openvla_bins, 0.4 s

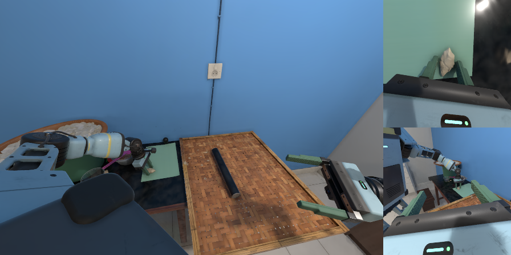R 263 127 317, -95 -11 29, 28 -68 67, 110. L -255 255 770, 24 81 53, -11 56 -82, 44. Camera 654, 0 -83 -55

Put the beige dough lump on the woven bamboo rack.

128 128 128 128 128 128 255 128 128 128 128 128 128 92
